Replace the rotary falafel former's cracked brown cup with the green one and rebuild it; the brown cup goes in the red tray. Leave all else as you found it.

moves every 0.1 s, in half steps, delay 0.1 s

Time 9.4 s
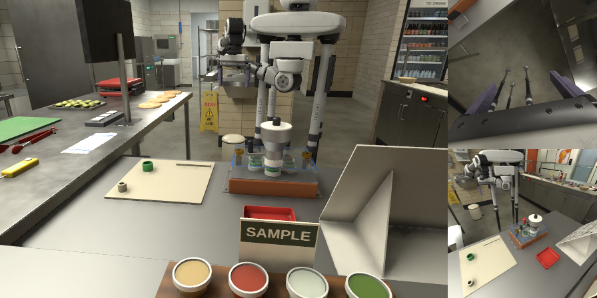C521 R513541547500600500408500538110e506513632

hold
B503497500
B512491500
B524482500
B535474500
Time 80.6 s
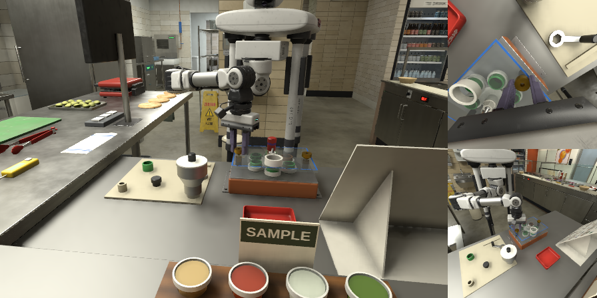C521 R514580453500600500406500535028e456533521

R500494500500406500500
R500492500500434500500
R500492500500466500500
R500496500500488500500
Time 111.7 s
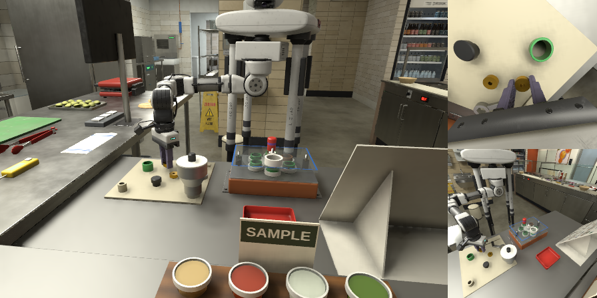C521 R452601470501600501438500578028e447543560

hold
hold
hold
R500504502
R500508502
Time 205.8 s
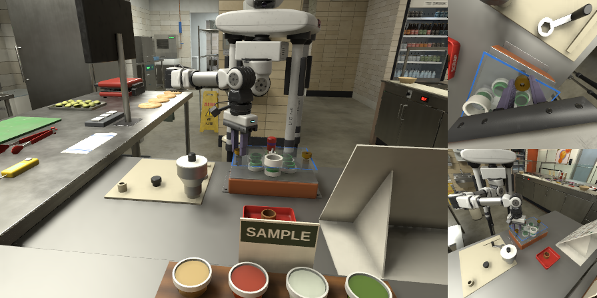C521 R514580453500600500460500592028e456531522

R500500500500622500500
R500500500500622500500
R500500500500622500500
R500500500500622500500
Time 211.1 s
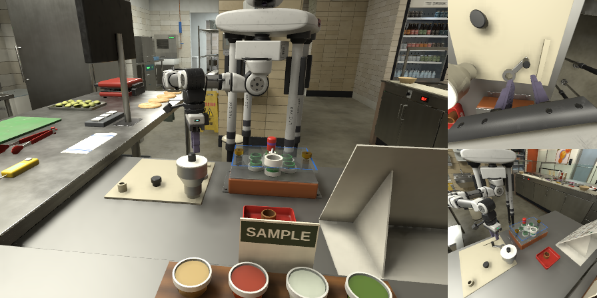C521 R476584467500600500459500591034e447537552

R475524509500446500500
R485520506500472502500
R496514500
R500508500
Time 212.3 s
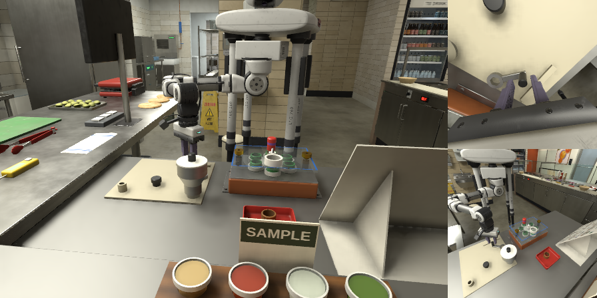C521 R472596468500600500432499573034e447543555

R500518500
R498508500
hold
hold
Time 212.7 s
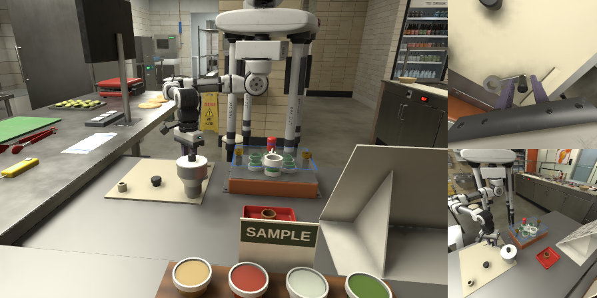C521 R472598469500600500432499573034e447544555

R500500500500502500475
hold
hold
hold
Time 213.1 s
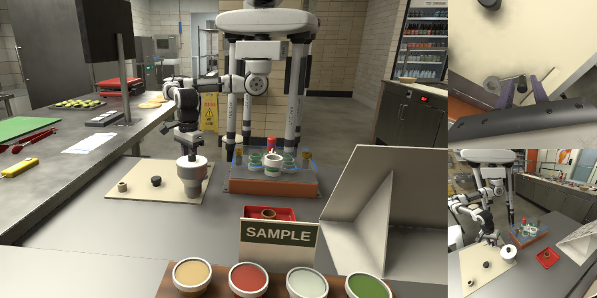C521 R472598469500600500432499574034e447544555

hold
hold
hold
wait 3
R500488500
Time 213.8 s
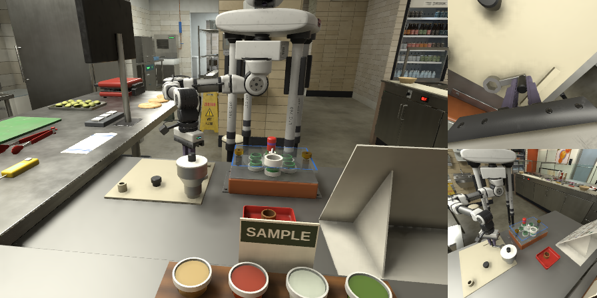C521 R472598469500600500432500574017e447544555

R500474500e500496498
R500452500
R502432500500498498500
R517416494500488500500
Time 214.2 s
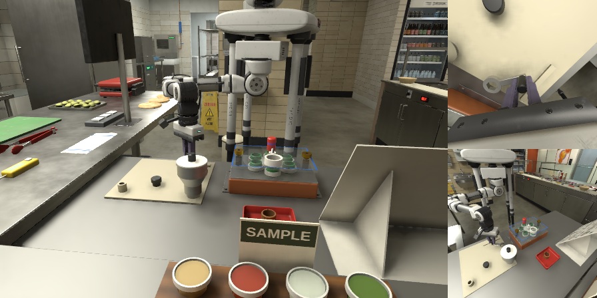C521 R472589469500600500432500573017e447540555

R539412485500478500500e504434469
R560420477500470500500e508422463
R575432473500466500500
R587446472500464500500
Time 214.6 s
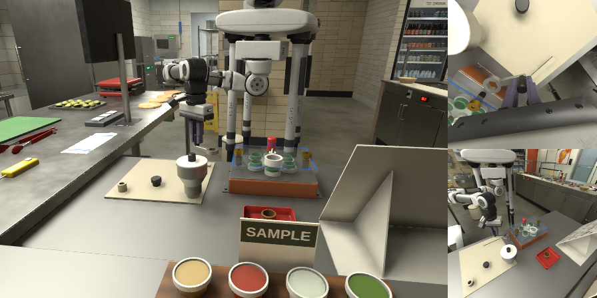C521 R484572464499600500419500558017e449526547

R595456471500464498500
R597464466500464498500
R596470464500462500500
R596480464500462500500
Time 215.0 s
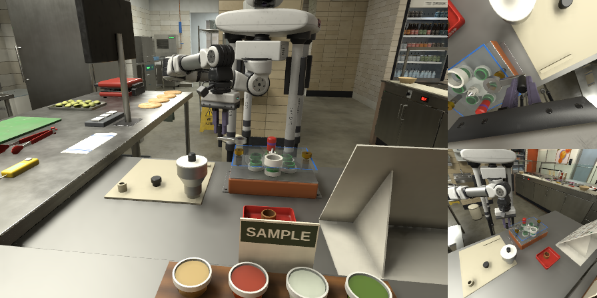C521 R504564458500600500406499534017e454521531

R597494468500464498500
R584516474500472498500
R562534481500480500500
R533538490500488500500
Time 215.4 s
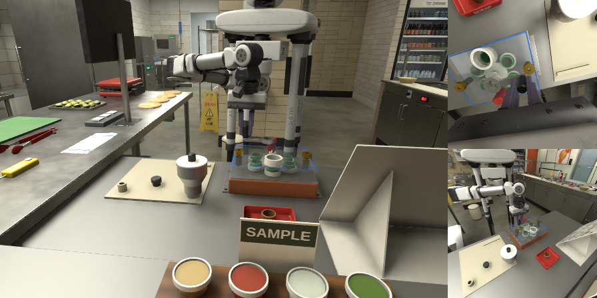C521 R522566452500600501401500513017e460522517

R510530497
R500520500
R500512502
R500508500
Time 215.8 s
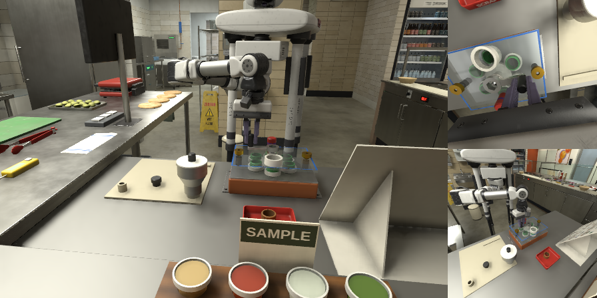C521 R523571452500600500401500511017e460524516

R498504500
hold
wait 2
R502502500
R502504502
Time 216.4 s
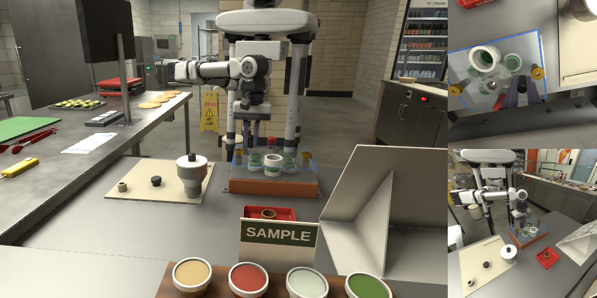C521 R523572452500600500401500511017e460525516

R500508502
R500510500
R500508500
hold
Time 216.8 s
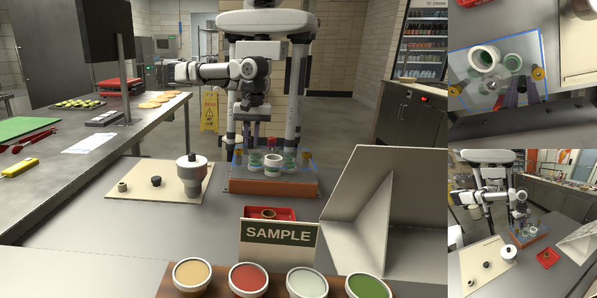C521 R523573452501600500401501511017e460526516

hold
hold
R500504500
R500508500
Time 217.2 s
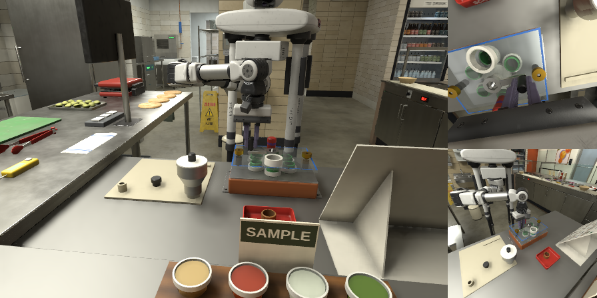C521 R523574452500600500401500511017e460526516

R500508500
R500506500
R500502500
hold
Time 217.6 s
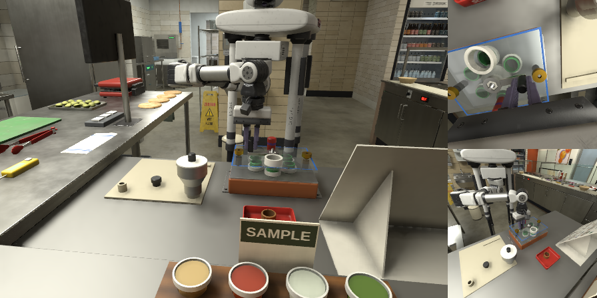C521 R523576452500600500401500511017e460527516

hold
R500500500500500500517
hold
hold
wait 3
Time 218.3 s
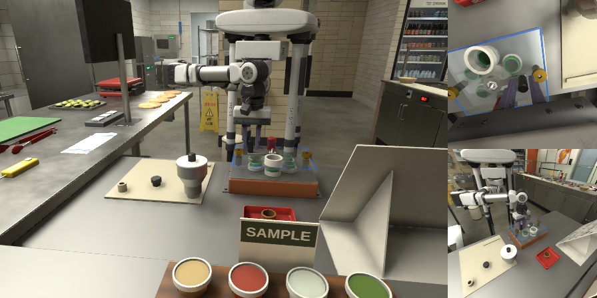C521 R523576452500600500401500511034e460527516

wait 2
R500494500
R500486500
R500470500
R500452500
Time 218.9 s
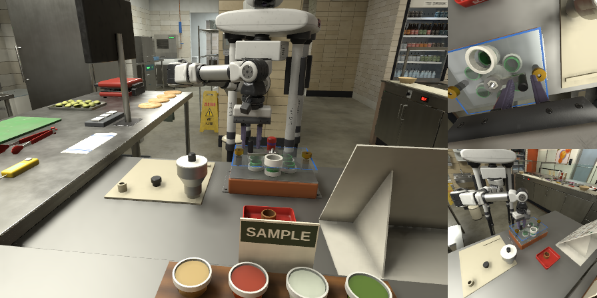C521 R523574452500600500401500511034e460525516

R484440498500504500500
R457436495500508500500e497450527
R428450490500514500500e491446543
R404474487500520500500e485470546
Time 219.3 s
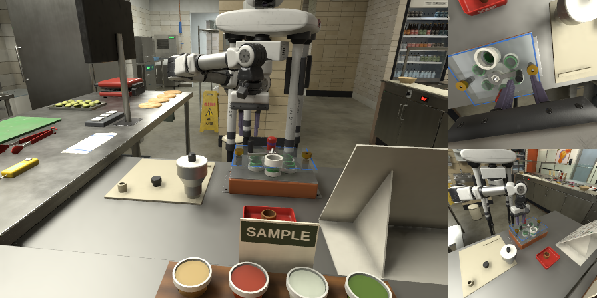C521 R517561451500600500401500515034e459516521

R389500485500524500512e479500545
R386514487500524500500
R386524491500524500500
R390530491500526500500
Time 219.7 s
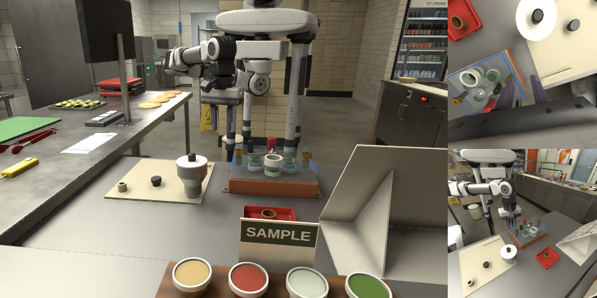C521 R494561448500600500405500531045e455517530

R392540489500526502500
R393546484500524502500
R398552486500524500500
R400558488498524500500
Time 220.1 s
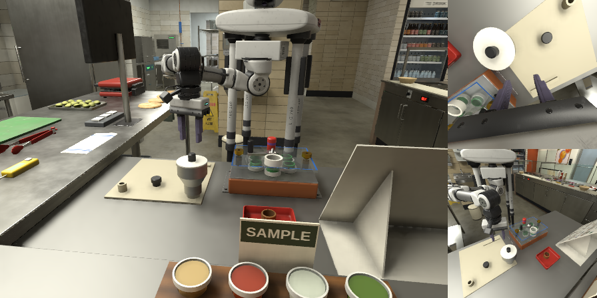C521 R471570445501600501412500548046e453523533

R404568489498524502500
R416580490500524502500
R439582491500520502500
R463572494498512502500
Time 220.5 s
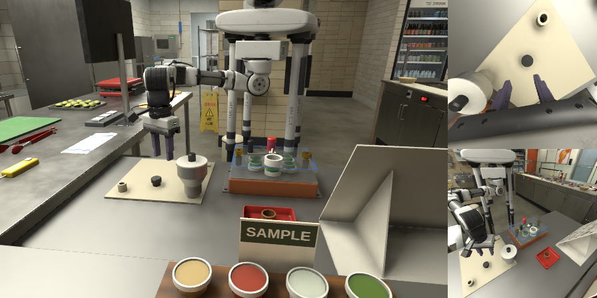C521 R452585443501600501422500563046e452531533

R484552498498506502500
R496530498
R502512498
R502504498500500500500
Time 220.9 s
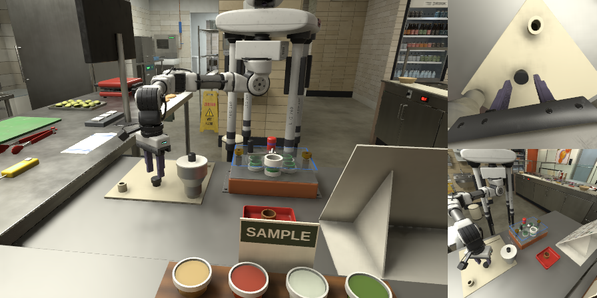C521 R449595443500600500425500566046e451535533

hold
hold
hold
R502512498
R502526498
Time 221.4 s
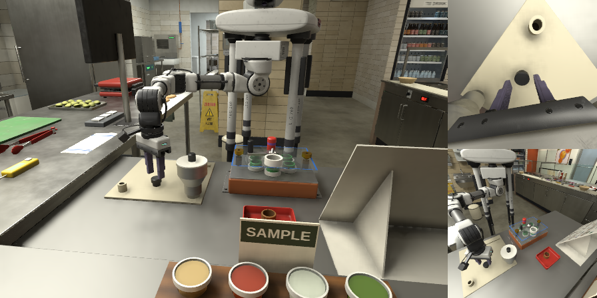C521 R449595442500600500425500566046e452535533

R502530498
R502524500
R502512500
hold
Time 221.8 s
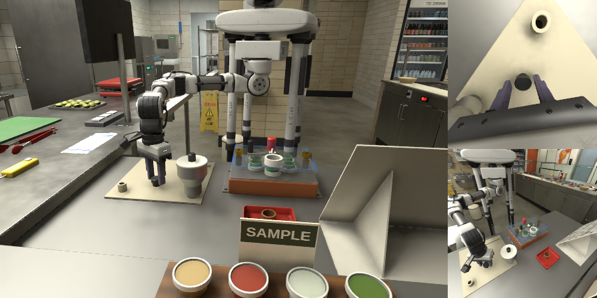C521 R449601442500600500425500566046e452537532

hold
R500500500500500500476
hold
hold
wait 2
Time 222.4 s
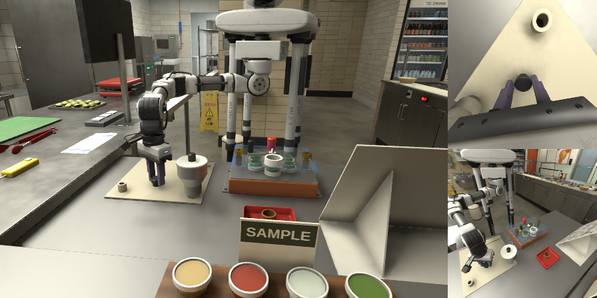C521 R450601442500600500425500566031e452538532

hold
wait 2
R500488500
R500474502
R498450502
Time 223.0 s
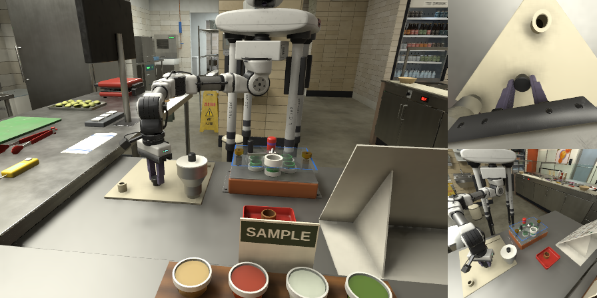C521 R450598442500600500425500566031e452536533

R500432502500498500500
R518422500500492500500
R542422499500484500500
R566430500500474500500
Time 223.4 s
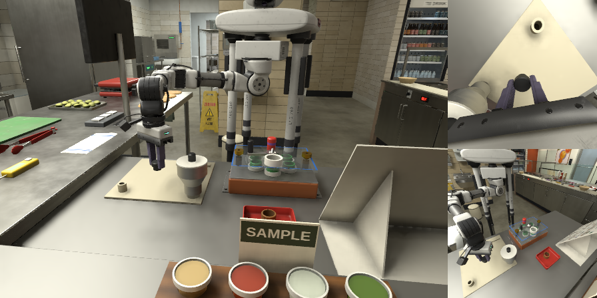C521 R453583442500600500421500562031e452528533

R583440504502468500500
R593450507502464500500
R598456509502464498500
R596462509500464498500
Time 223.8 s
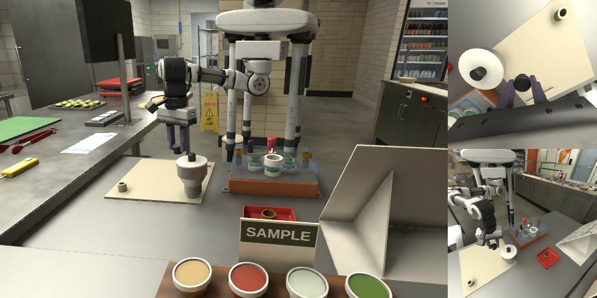C521 R473571444499600500408499540031e453522532

R594466509500464498500
R596468509500464500500
R600470510502462500500
R602474510502462500500
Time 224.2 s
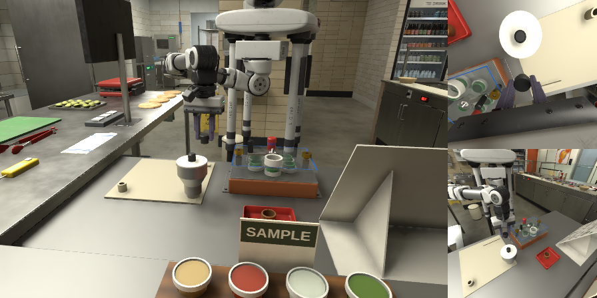C521 R493565446499600500401499514031e456519527

R600476510500464498500
R600478508500464498500
R602480508500464500500
R604490508500464500500
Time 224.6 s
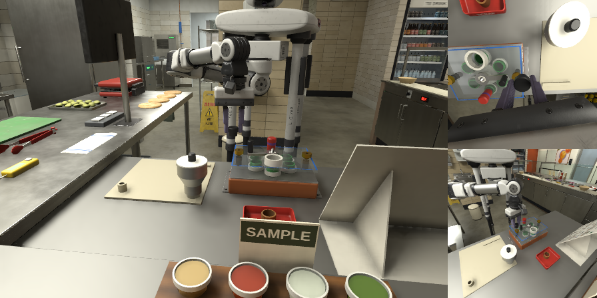C521 R514560448499600500401499487031e460516519

R604500508502464500500
R602516508502464500500
R593530507500468500500
R565544506500478498500
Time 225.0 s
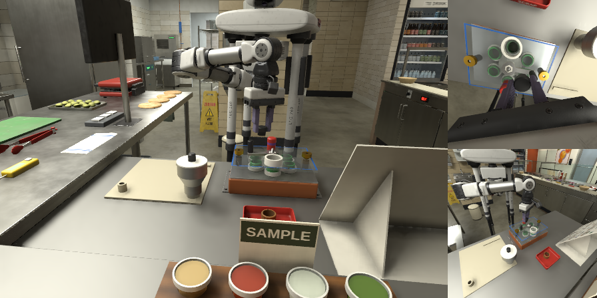C521 R536563450499600500407499462031e468516507

R535550504500488498500
R512538501
R504520498
R500508498
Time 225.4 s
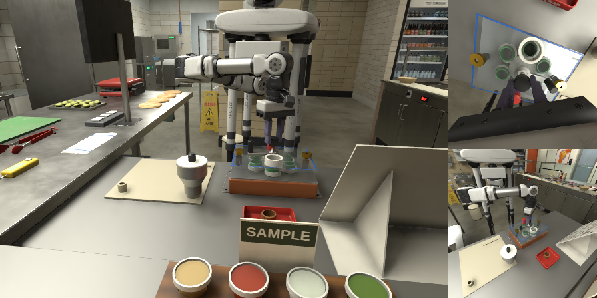C521 R541570451500600500410500457031e469520505

hold
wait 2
R500500500
R500502500
R500506500
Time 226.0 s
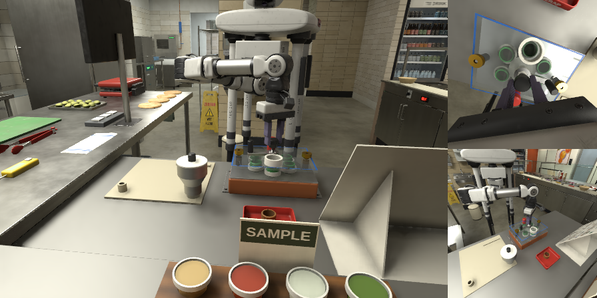C521 R540571450500600500410500457031e469521505

R500508500
R500510500
R500512500
R500512500
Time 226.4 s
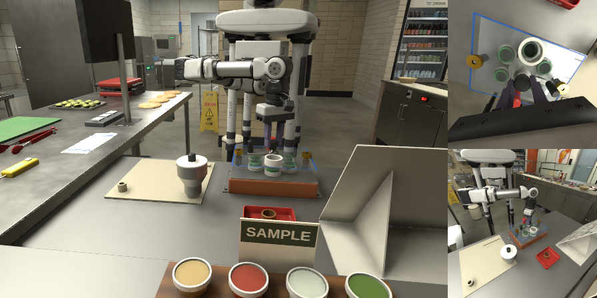C521 R540573450500600500410500457031e469522505

R500508500
hold
hold
R500502500500550500500
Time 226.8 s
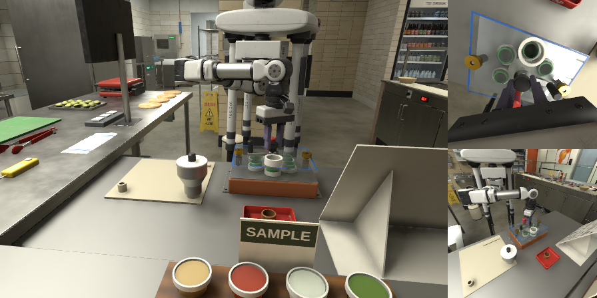C521 R541574450500600500410500457031e468522505

R500504500500600500500
R500504500500620500500
R500504500500622500500
R500504500500622500500
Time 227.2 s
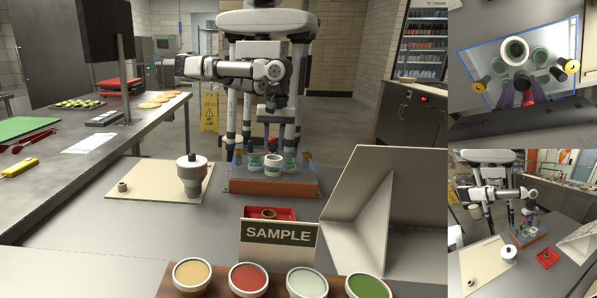C521 R541574450500600500406500535031e469517506

R500502500500622500500
R500502500500622500500
R500502500500622500500
R500502500500622500500
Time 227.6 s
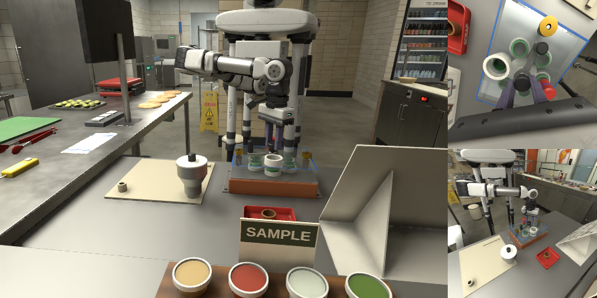C521 R541574450500600500469500595031e470511507

R500502500500622500500e502492502
R500502500500622500500
R500502500500622500500e498510498
R500502500500622500500e498508498
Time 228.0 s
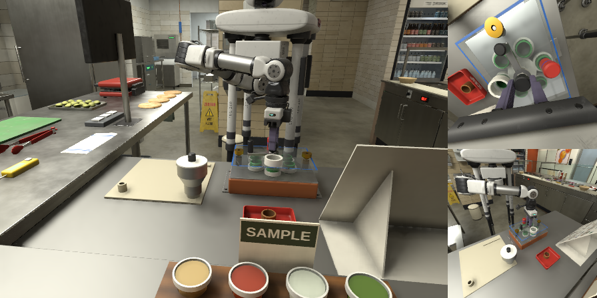C521 R541574450500600500555500584031e471509507

R500502500500622500500e500500500
R500502502500622500500e498504500
R500502502500622500500
R500502502500622500500e500502500
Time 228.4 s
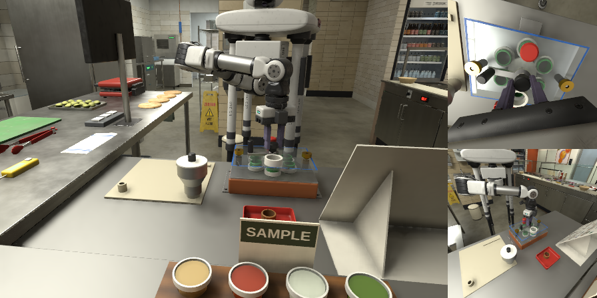C521 R540574450500600500600500510031e471509507

R500502502500622500500e498504500
R500502502500622500500e500496502
R500502502500622500500e500504498
R500502502500622500500
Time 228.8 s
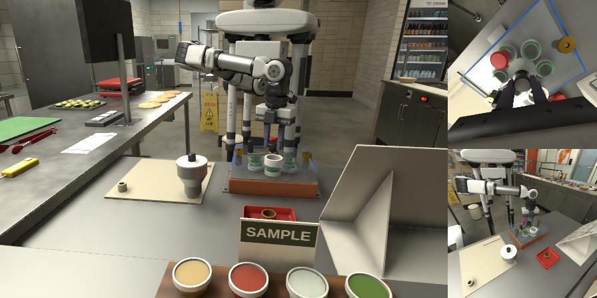C521 R540574450500600500570500428031e471509507

R500504502500614500514e500496502
R500504502500572500512
R500504502500520500500
R500502500500454500500e494520497
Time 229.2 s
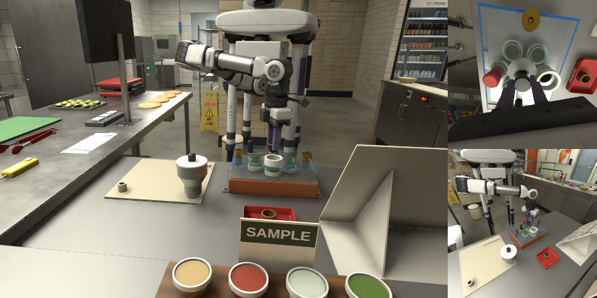C521 R540575451500600500524500403043e471508508

R502500498500404500500
R500500498500382500500
R500500500500378500500
R500498500500378500500
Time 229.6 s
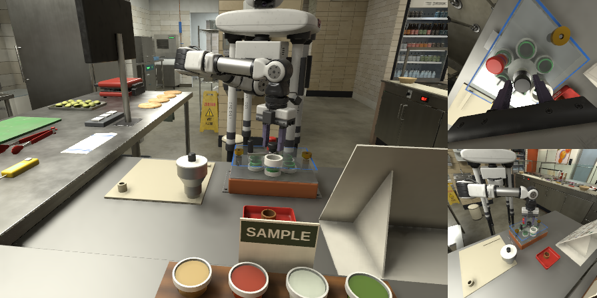C521 R540575450500600500585500448043e469515506

R502498500500378500500
R502500500500378500500
R500500500500378500500e497534492
R500500500500378500500
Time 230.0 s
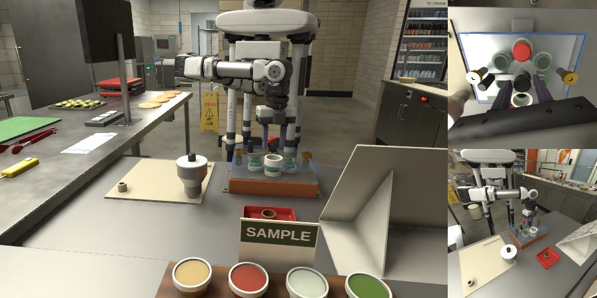C521 R540574450500600500594500534043e469521505

R500500500500378500500
R500500500500378500500
R500500500500380500500
R500500500500380500500
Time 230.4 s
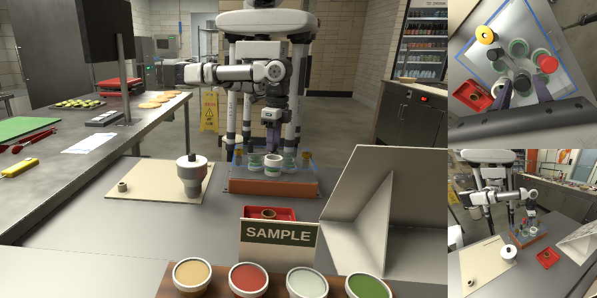C521 R541574450500600500532500595043e468526504

R500500500500378500500
R500500500500378500500
R500500500500378500500e500500500
R500500500500378500500e500488502
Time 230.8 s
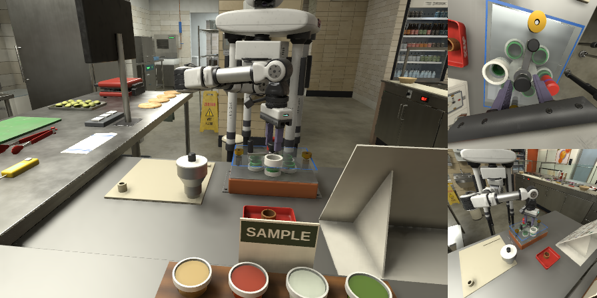C521 R541574450500600500446500584043e468529503

R500500500500378500500
R500500500500378500500
R500500500500378500500
R500500502500378500500e502492500
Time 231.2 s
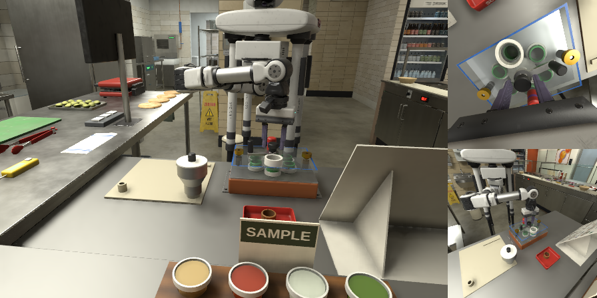C521 R541574450500600500401500511043e468530503

R500498502500386500479e498482504
R498498500500428500500
R498502500500472500500
hold
